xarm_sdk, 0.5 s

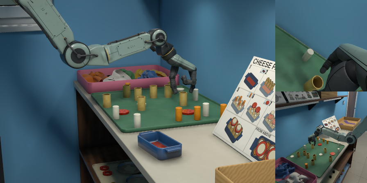R 713 -238 74, 0 0 -100, 87 -49 0, 31, tips 19 22 149, 20 91 150, 8 53 90, -13 48 80. Base. Camera -686 -1455 501, 66 71 -23, 73 -68 -2
arm.set_servo_cartesian([712.6, -237.7, 73.8, -179.8, -0.2, 60.5])
arm.set_gripper_position(227)
arm.move_thumb(19.3, 21.7, 148.7)
arm.move_index(19.6, 90.7, 149.7)
arm.move_middle(7.9, 52.5, 89.6)
arm.move_ring(-13.2, 48.4, 79.9)
base.move(0.0, 0.0, 0.0)

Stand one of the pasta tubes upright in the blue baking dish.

arm.set_servo_cartesian([713.2, -238.1, 58.4, -180.3, -0.1, 60.0])
arm.set_gripper_position(229)
arm.move_thumb(19.4, 21.5, 148.8)
arm.move_index(19.5, 90.8, 149.6)
arm.move_middle(7.8, 52.6, 90.4)
arm.move_ring(-13.2, 48.4, 80.0)
